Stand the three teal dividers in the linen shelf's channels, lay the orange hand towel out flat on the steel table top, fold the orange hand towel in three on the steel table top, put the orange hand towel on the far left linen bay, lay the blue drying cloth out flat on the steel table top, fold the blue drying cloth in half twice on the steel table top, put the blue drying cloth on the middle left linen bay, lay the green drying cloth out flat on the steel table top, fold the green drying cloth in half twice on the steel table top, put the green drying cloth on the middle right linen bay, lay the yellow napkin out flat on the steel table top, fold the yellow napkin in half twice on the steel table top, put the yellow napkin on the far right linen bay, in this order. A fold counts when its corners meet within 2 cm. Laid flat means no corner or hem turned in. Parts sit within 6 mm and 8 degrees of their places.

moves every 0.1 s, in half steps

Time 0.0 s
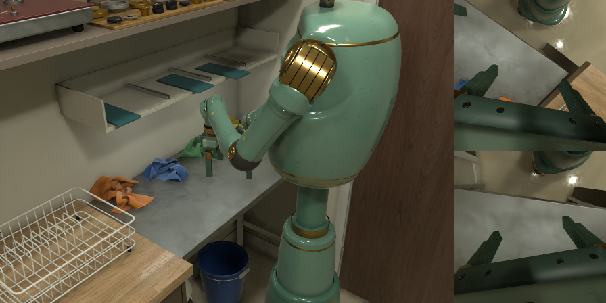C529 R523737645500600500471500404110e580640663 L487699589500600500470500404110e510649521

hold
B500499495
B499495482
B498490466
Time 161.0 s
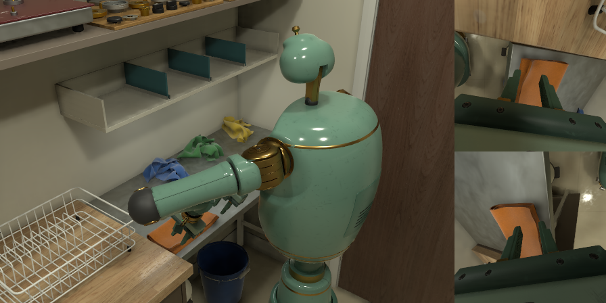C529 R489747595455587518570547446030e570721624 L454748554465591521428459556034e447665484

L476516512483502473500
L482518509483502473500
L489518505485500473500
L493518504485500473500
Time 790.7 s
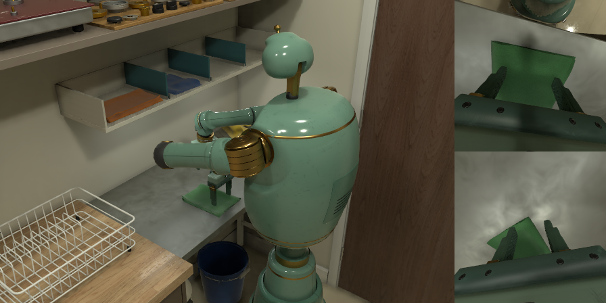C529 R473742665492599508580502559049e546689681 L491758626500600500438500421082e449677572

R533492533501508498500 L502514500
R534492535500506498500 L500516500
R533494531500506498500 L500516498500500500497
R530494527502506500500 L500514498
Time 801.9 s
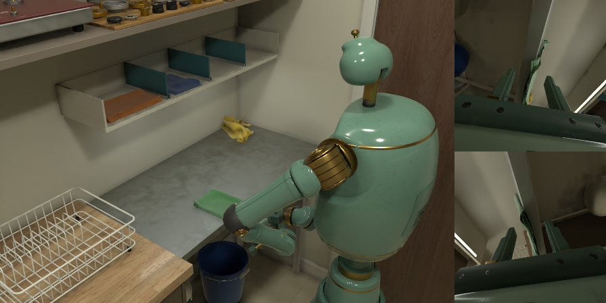C529 R524764616415518549514598489052e630731623 L508764595432517571487401511052e505705523

L500498500
hold
hold
R497498503 L496498501
R491498506 L491498504e499498494
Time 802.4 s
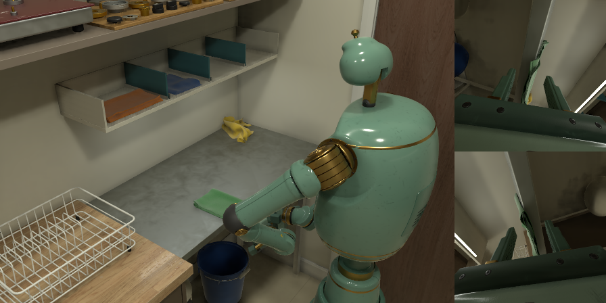C529 R524764617415518549514598489052e630731624 L508764596432517571486401511052e505705523

R486498510 L486498510e499500494
R483500513 L485498514e498498499
R482500517 L482498517
R480496518 L480496518
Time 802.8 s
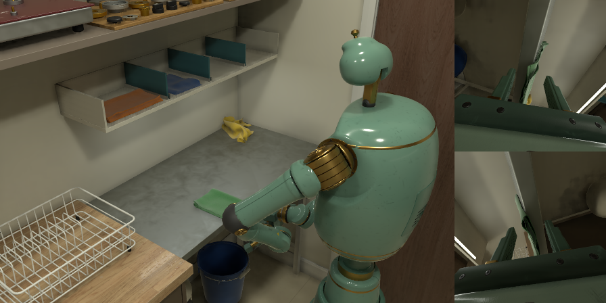C529 R520764620415517549514598489052e627730625 L504764599431517571486401510052e505704523

R481496515 L481496515
R483498515 L485498512
R488498511 L486498510
R491498506 L489498507
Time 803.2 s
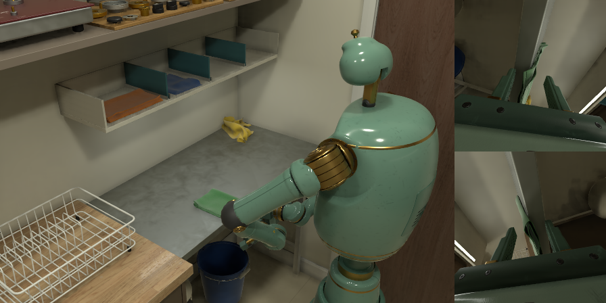C529 R516764622415518549514598489052e624729626 L500763602432517571486401510052e504703524

hold
L500500500
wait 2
R500496502500500500503 L500498500500500500503
R500494502500500500497 L500494500500500500497
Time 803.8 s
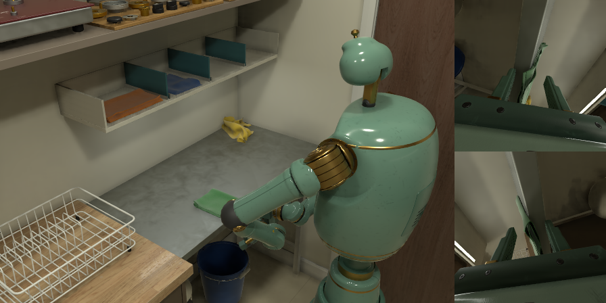C529 R516763623415518549514598489055e624729626 L500763602432517571486401511053e504703524

R500490500 L500490500
R500488498 L500488500500500500496
R500486498 L500486500
R500484500500500500494 L500484500500500500497
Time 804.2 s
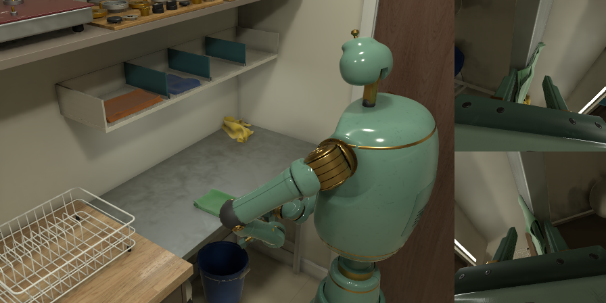C529 R516761623415518549514598489049e624729626 L500761602432517571486402511047e503701524

R500484500 L500484500498500499500
R500486500497500497500 L498486500497500497497
R498486500497500495500 L498488500497500495500
R498488500497500495497 L498490500495500495500
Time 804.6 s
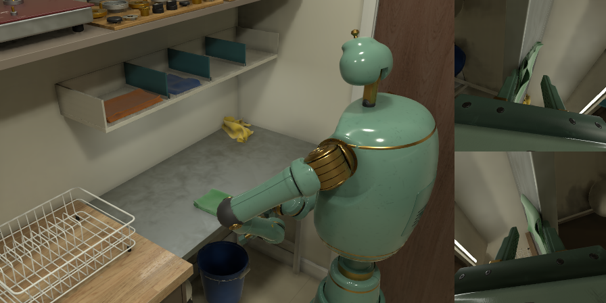C529 R516758623415520549516598488043e625729627 L500758602432520571484402512041e501699523

R499492502497500495507 L499492502497500495500
R499494502497500497500 L500494502497500497500e493488506
R500494500498500499500
L500498500500500500503
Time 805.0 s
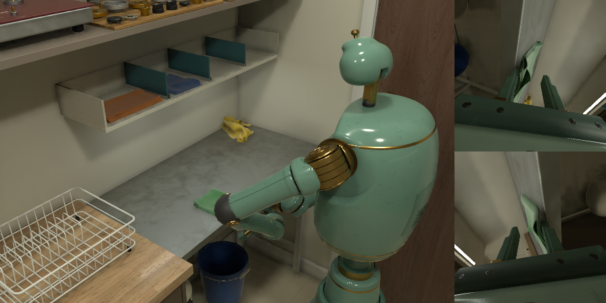C529 R515757623416524548519597486040e625729628 L499757602433524570481403515041e499696523

hold
R500500500 L500500500500500500496
hold
hold
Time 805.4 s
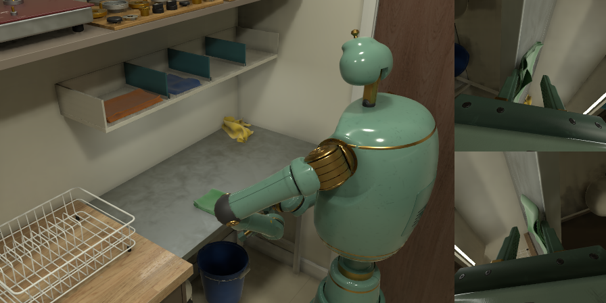C529 R515757623416524548519597485040e625729628 L499757602433524570481403515040e499696523

hold
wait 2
R500500500500500498492 L500500500500500498492
R498502500497500497482 L500500500497500497482
R499504502497500497500 L498502500497500497500
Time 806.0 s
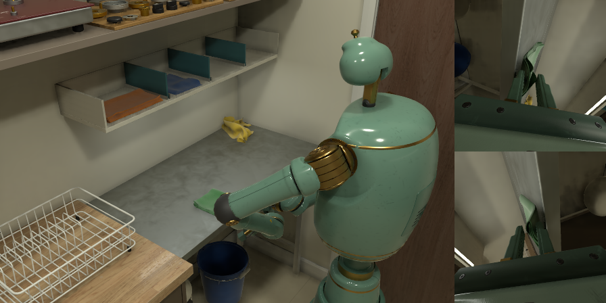C529 R515757623416526548521597484022e625729628 L499757602433526570480403516022e499696523

R500508500497500497490 L500506500497500497490
R502510500 L502510500
R504508499500500500494 L504510499500500498494
R503508497500500500494 L503510497500500500494
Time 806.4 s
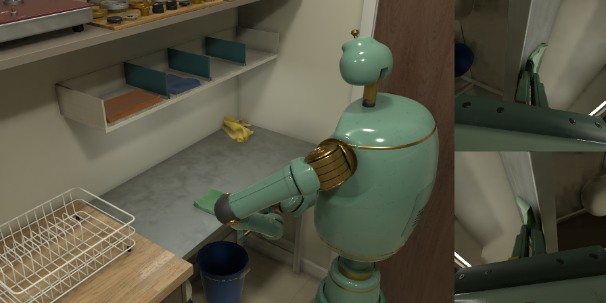C529 R515759623416527548522596483006e625729627 L499759602433527569478404517005e499696524

R503508497 L501508498
L502504500
R500502500
R500500500
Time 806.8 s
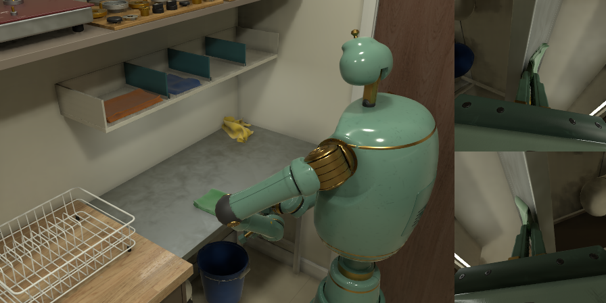C529 R515760623416527548522596483006e625729627 L500760602433527569479404517005e500697524

hold
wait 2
R499494502500500498500 L498494500500500498500
R497488503 L497486503497500497500
R493480506497500497500 L493478506497500497500
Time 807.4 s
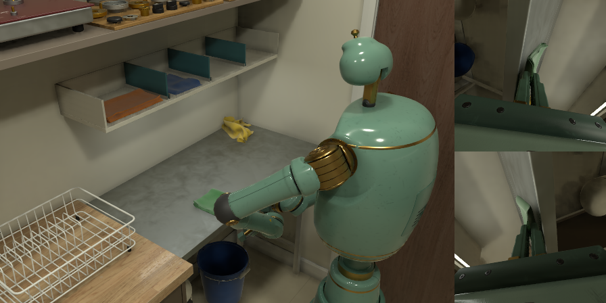C529 R515759623417529548523596483006e625729627 L499758603434529569477404518005e499696523

R492474508495500495500 L491474506497500495500
R492468508494500493500 L490468509494500493500e480466503
R492468508494500493500 L490468509494500493500e481464505
R490466509497500495500 L490466509497500495500
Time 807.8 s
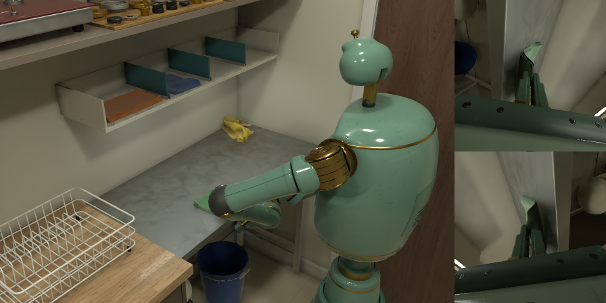C529 R513752625418534546528594479006e624728629 L497752604435534568473406522005e495689524

R490464509497500497500 L490464509497500497500
R490462509 L490462509497500497500
R490462509497500497500 L490462509
R490462511e485492512 L490464509497500497500
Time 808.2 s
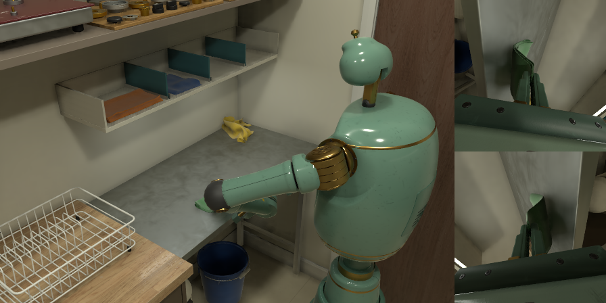C529 R510744627419537546530593477006e622728630 L494744606436537567471407523005e492684522

R490464511497500497500 L488464509
R492466508 L490466509498500499500e490468502
R493470506498500499500 L494470508497500497500
R495476505 L496476507
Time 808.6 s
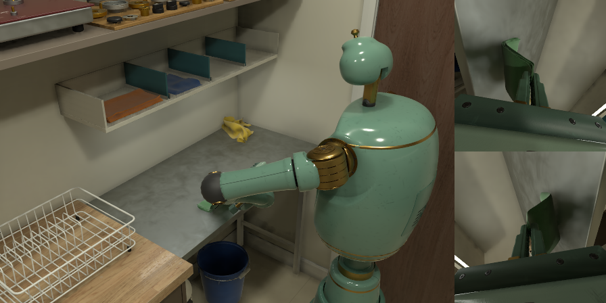C529 R509737629420539545531592475006e619726632 L492737608437540567469408525005e490677522

R497482503500500498500 L497484505
L498492500
hold
L500498500
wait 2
